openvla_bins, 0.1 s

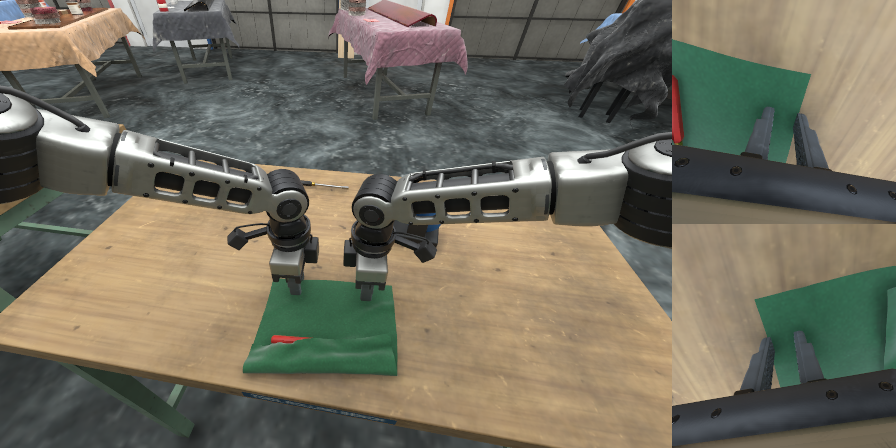R 58 121 542, 0 73 68, -7 68 -73, 24. L -76 112 552, 0 74 68, 8 -68 73, 24. Base. Camera 1320, 0 -73 -68

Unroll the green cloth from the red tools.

128 129 127 128 128 128 44 128 128 127 128 128 128 46 128 128 128
